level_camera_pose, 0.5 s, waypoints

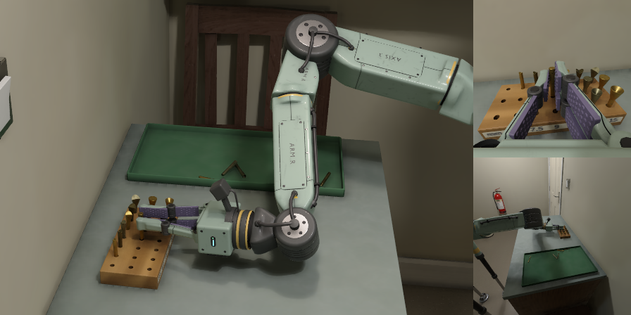R -116 725 1080, -97 8 22, 23 2 97, 7. Base. Camera 790, 2 49 87, 100 -4 0
R471681520403508522523502597007 B500500500

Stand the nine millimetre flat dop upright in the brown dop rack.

R471683520403508522522503597000 B501499500
